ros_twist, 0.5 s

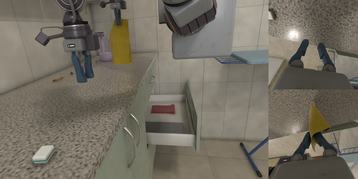R 351 -255 1151, 0 0 -100, 1 -100 0, 3. L 297 269 1015, 0 0 -100, 0 -100 0, 25. Base. Camera 72 664 1115, 23 -92 -33, -97 -21 -9

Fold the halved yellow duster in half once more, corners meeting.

right_twist: {linear: {x: -0.001, y: -0.001, z: -0.001}, angular: {x: 0.01, y: 0.00, z: 0.00}}
right_gripper: {position: 0.005}
left_twist: {linear: {x: 0.000, y: 0.000, z: 0.000}, angular: {x: 0.00, y: 0.00, z: 0.00}}
left_gripper: {position: 0.025}
cmd_vel: {linear: {x: 0.000, y: 0.000}, angular: {z: 0.000}}
